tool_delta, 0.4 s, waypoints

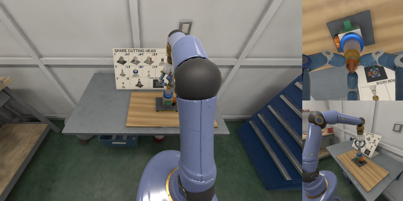R 106 451 519, 0 100 0, -69 0 72, 26, tips 0 -21 132, 18 10 133, -18 10 132. Base. Camera 647, 0 75 66, 100 0 0

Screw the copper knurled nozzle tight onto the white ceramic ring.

R500500499500500396501t500500500i500500500m501499500 B500500500
